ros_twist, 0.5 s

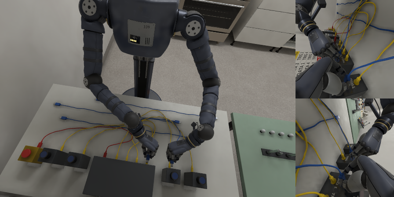R 598 128 90, 64 0 -77, 0 100 0, 4, tips 16 35 125, 15 62 127, 7 45 63, -10 43 56, -22 42 51. L 598 252 92, 64 0 -77, 0 100 0, 4, tips 14 -34 124, 15 -62 126, 7 -45 63, -10 -43 56, -22 -42 51. Base. Camera 698 86 850, -49 -1 -87, -14 99 7

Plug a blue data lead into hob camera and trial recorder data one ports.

right_twist: {linear: {x: 0.021, y: 0.004, z: 0.005}, angular: {x: -0.01, y: 0.03, z: 0.01}}
right_gripper: {position: 0.000}
right_thumb: {thumb_x: 0.000, thumb_y: 0.002, thumb_z: -0.001}
right_index: {index_x: 0.001, index_y: -0.002, index_z: -0.001}
right_middle: {middle_x: 0.000, middle_y: 0.000, middle_z: 0.000}
right_ring: {ring_x: 0.000, ring_y: 0.000, ring_z: 0.000}
right_little: {little_x: 0.000, little_y: 0.000, little_z: 0.000}
left_twist: {linear: {x: 0.023, y: 0.002, z: -0.001}, angular: {x: -0.02, y: 0.01, z: 0.00}}
left_gripper: {position: 0.000}
left_thumb: {thumb_x: 0.002, thumb_y: -0.003, thumb_z: -0.001}
left_index: {index_x: 0.002, index_y: 0.002, index_z: -0.001}
left_middle: {middle_x: 0.000, middle_y: 0.000, middle_z: 0.000}
left_ring: {ring_x: 0.000, ring_y: 0.000, ring_z: 0.000}
left_little: {little_x: 0.000, little_y: 0.000, little_z: 0.000}
cmd_vel: {linear: {x: 0.000, y: 0.000}, angular: {z: 0.000}}
